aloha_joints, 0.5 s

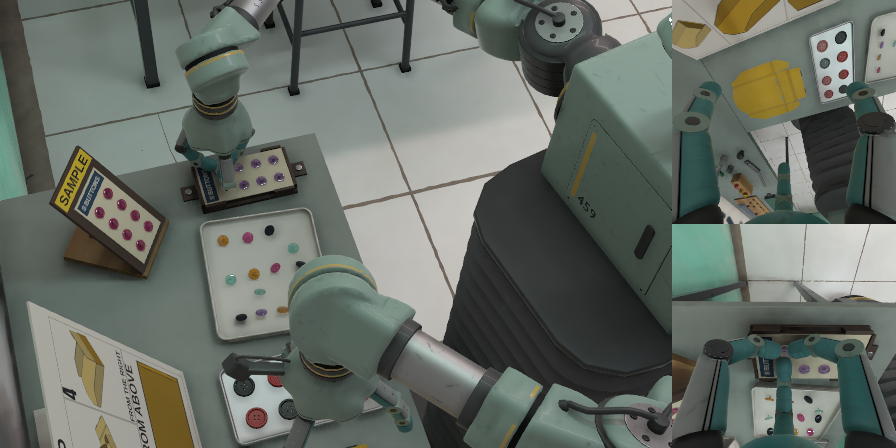R joints 73 73 -78 107 -129 106 41, 423 -429 20, 0 0 -100, -75 66 0, 10, tips 0 -13 133, 12 6 133, -11 6 133. L joints 116 17 -100 80 -102 112 -65, 524 59 241, 0 0 -100, 0 -100 0, 142, tips 0 82 147, 71 -41 147, -71 -41 147. Torso joints 280. Base. Camera 781 456 1331, -29 -46 -84, -88 48 4
[2.025, 0.290, -1.749, 1.404, -1.779, 1.959, -1.130, 1.00, 0.000, 0.082, 0.147, 0.071, -0.041, 0.147, -0.071, -0.041, 0.147, 1.278, 1.274, -1.353, 1.869, -2.260, 1.854, 0.722, 0.07, 0.000, -0.013, 0.133, 0.012, 0.006, 0.133, -0.011, 0.006, 0.133, 0.280, 0.000, 0.000, 0.000]

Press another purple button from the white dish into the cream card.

[2.024, 0.289, -1.750, 1.401, -1.779, 1.959, -1.131, 1.00, 0.000, 0.082, 0.147, 0.071, -0.041, 0.147, -0.071, -0.041, 0.147, 1.260, 1.272, -1.355, 1.865, -2.260, 1.832, 0.730, 0.00, 0.000, -0.010, 0.131, 0.007, 0.004, 0.130, -0.006, 0.004, 0.130, 0.280, 0.000, 0.000, 0.000]
